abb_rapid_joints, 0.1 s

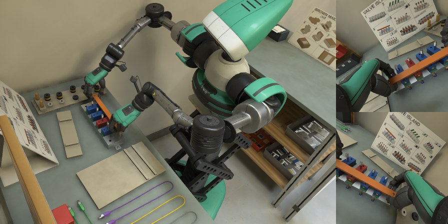R joints 99 86 -104 122 65 -44 42, 475 -291 929, 3 14 -99, 99 10 5, 16, tips 15 30 124, 23 61 125, 6 61 125, -11 42 56, -22 42 51. L joints 103 13 -106 109 50 -78 113, 453 -86 929, 6 -14 -99, -99 -11 -4, 16, tips 15 -31 124, 23 -62 125, 6 -62 125, -10 -42 56, -22 -41 52. Torso joints 259. Base. Camera 800 638 1801, -46 -57 -68, -85 50 16
T_ROB_R: MoveAbsJ [99.0,86.3,-104.0,122.1,64.7,-43.7,42.5], vmax, fine, tool0;
T_ROB_R: g_MoveTo 15.6;
T_ROB_R: Set_thumb [15.1,30.3,124.0];
T_ROB_R: Set_index [23.4,61.0,125.3];
T_ROB_R: Set_middle [6.2,60.9,125.1];
T_ROB_R: Set_ring [-10.6,42.4,55.9];
T_ROB_R: Set_little [-22.2,42.1,51.0];
T_ROB_L: MoveAbsJ [103.0,13.5,-106.3,109.1,50.2,-78.1,113.4], vmax, fine, tool0;
T_ROB_L: g_MoveTo 15.7;
T_ROB_L: Set_thumb [15.3,-31.2,123.9];
T_ROB_L: Set_index [23.2,-61.9,125.0];
T_ROB_L: Set_middle [6.1,-62.0,124.9];
T_ROB_L: Set_ring [-10.3,-41.8,56.2];
T_ROB_L: Set_little [-21.8,-41.1,51.6];
Set_torso [259.2];
Set_base [0.0,0.0,0.0];

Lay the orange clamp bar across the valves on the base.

T_ROB_R: MoveAbsJ [98.1,86.0,-104.4,121.8,63.5,-42.6,43.2], vmax, fine, tool0;
T_ROB_R: g_MoveTo 1.1;
T_ROB_R: Set_thumb [15.9,41.7,121.3];
T_ROB_R: Set_index [22.7,55.2,124.0];
T_ROB_R: Set_middle [5.9,55.4,123.0];
T_ROB_R: Set_ring [-10.3,42.3,55.8];
T_ROB_R: Set_little [-21.4,41.3,50.7];
T_ROB_L: MoveAbsJ [102.3,13.4,-106.9,109.0,49.2,-77.9,114.0], vmax, fine, tool0;
T_ROB_L: g_MoveTo 0.7;
T_ROB_L: Set_thumb [16.1,-42.1,121.4];
T_ROB_L: Set_index [22.4,-56.4,123.3];
T_ROB_L: Set_middle [5.9,-57.8,122.9];
T_ROB_L: Set_ring [-10.5,-42.0,55.8];
T_ROB_L: Set_little [-21.2,-40.7,52.0];
Set_base [0.1,0.1,0.0];
